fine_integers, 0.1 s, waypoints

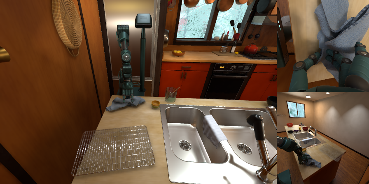R 330 67 948, 24 4 -97, 96 14 25, 15, tips 0 -17 143, 35 90 139, 12 17 145, -12 15 145, -35 89 139. Camera 1212 213 1552, -85 -5 -52, -7 100 0
32983,6701,94819,19349,22466,2824,1463,0,-1680,14338,3454,8960,13884,1152,1672,14524,-1152,1534,14545,-3455,8889,13913

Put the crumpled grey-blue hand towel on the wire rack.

32983,6701,94619,19327,22531,2801,1643,0,-1762,14389,3455,9430,13579,1152,1636,14562,-1152,1697,14611,-3455,9410,13558
